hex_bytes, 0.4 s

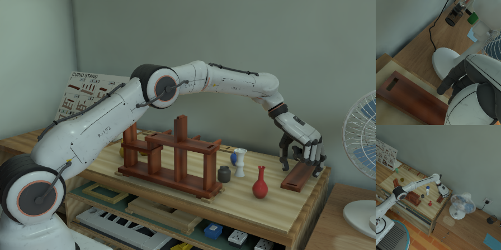R 370 437 1008, 1 100 -1, 85 -1 -53, 48, tips 21 19 176, 22 114 178, 9 62 105, -14 57 94, -30 56 84. Base. Camera 475, 0 28 96, 100 0 0

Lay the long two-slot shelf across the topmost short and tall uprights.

8057FB849800800800A5D800800800800800800800800800800800800800800800800800800
